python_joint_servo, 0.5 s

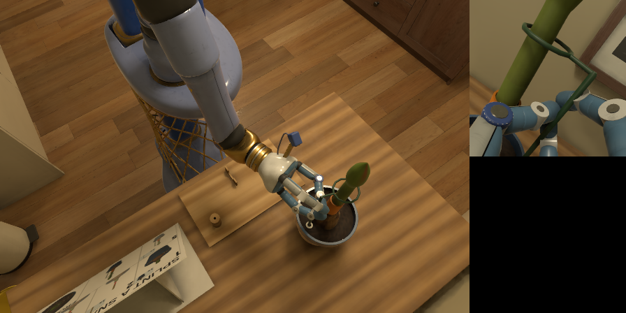R joints 15 41 10 130 -22 -79 87, 637 23 245, 97 24 0, 24 -97 1, 12, tips 0 5 138, 11 11 145, -18 12 149. Torso joints 584. Base. Camera 700 -198 843, -38 21 -90, 58 82 -5
arm.servo_j([0.269, 0.711, 0.174, 2.272, -0.382, -1.380, 1.517])
arm.gripper.move(0.012)
arm.move_thumb(0.000, 0.005, 0.138)
arm.move_index(0.011, 0.011, 0.145)
arm.move_middle(-0.018, 0.012, 0.149)
torso.move(0.584)
base.move(0.000, 0.000, 0.000)

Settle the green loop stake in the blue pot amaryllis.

arm.servo_j([0.269, 0.711, 0.175, 2.274, -0.382, -1.382, 1.516])
arm.gripper.move(0.009)
arm.move_thumb(0.000, 0.001, 0.140)
arm.move_index(0.014, 0.008, 0.146)
arm.move_middle(-0.017, 0.008, 0.148)
